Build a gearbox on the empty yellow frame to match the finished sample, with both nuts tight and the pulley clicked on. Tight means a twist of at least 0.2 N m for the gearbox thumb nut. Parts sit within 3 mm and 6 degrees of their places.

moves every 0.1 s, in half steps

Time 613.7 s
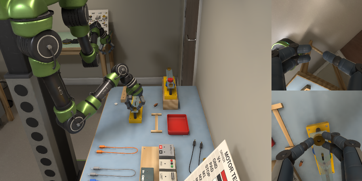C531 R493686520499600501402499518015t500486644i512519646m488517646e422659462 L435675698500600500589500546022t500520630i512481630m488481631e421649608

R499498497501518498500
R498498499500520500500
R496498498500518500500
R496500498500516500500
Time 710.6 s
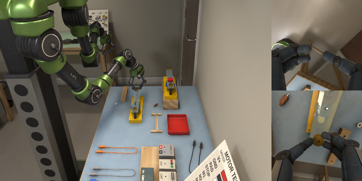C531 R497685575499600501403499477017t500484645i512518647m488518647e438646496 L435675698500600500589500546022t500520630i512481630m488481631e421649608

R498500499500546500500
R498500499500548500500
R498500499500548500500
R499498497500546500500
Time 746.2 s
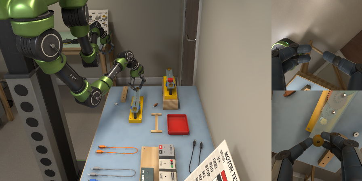C531 R497686575499600500411499454017t500484645i512517647m488518647e438648493 L435675698500600500589500546022t500520630i512481630m488481631e421649608

R498498499500546500500
R498498499501546498500
R499498497501546498500
R499498497501546498500
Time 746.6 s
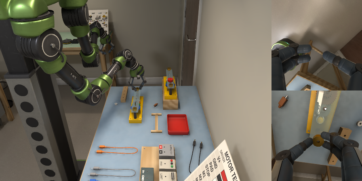C531 R497686574499600501402499481017t500484645i512517647m488518647e438646496 L435675698500600500589500546022t500520630i512481630m488481631e421649608

R498500499500546500500
R498500499500546500500
R498500499498546499500
R498498499498546499500
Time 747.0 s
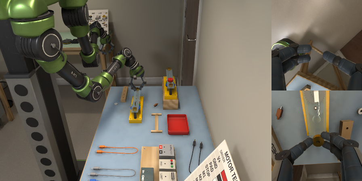C531 R496686574499600501400499508017t500484645i512517647m488518647e439644500 L435675698500600500589500546022t500520630i512481630m488481631e421649608

R500498500500546500500
R500498500500546500500
R500498500500546500500
R498498499500546500500
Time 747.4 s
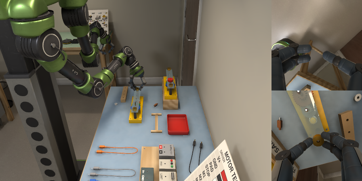C531 R496686574500600501406499535017t500484645i512517647m488518647e440641504 L435675698500600500589500546022t500520630i512481630m488481631e421649608

R498498499500544500500
R498498499500544500500
R498498499500546500500
R498498499500546500500
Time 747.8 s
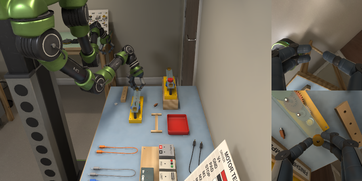C531 R496686574500600501419499559017t500484645i512517647m488518647e442638507 L435675698500600500589500546022t500520630i512481630m488481631e421649608

R498500499500546500500
R498500499500546500500
R499500497500544500500
R499500497500530500500
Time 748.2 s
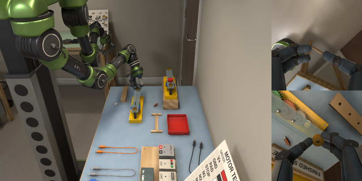C531 R496686574500600501438500578017t500484645i512517647m488518647e444634511 L435675698500600500589500546022t500520630i512481630m488481631e421649608

hold
hold
hold
hold
R500498500500486500500t500504499i500496499m500497499
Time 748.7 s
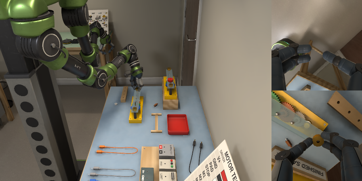C531 R496686574501600501441500581017t500484645i512517647m488518647e445633512 L435675698500600500589500546022t500520630i512481630m488481631e421649608

R500498500500470500500t500499500i500499500m500499500
R500498500500458500500t500498500i500501500m500502500
R500500500500454500500t500497500i500503500m500503500
R501500498500454500500t500497500i500504500m500505500
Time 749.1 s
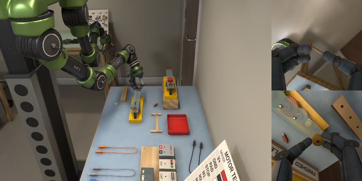C531 R496686574500600501426500567021t500481646i512519647m488519647e443636509 L435675698500600500589500546022t500520630i512481630m488481631e421649608

R498500499500454500500t500495500i500505500m500505500
R498500499500454500500i500504499
R498498499500454500500t500497500
R496498498500454500500i500501500
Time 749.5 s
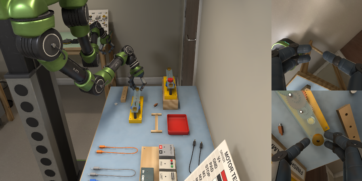C531 R496686574500600500410499544030t500476646i512524646m488524647e441639506 L435675698500600500589500546022t500520630i512481630m488481631e421649608

R496498498500454500500t500499500
R496498498500454500500i500499500
R498498499500454500500
R498498499501454498500
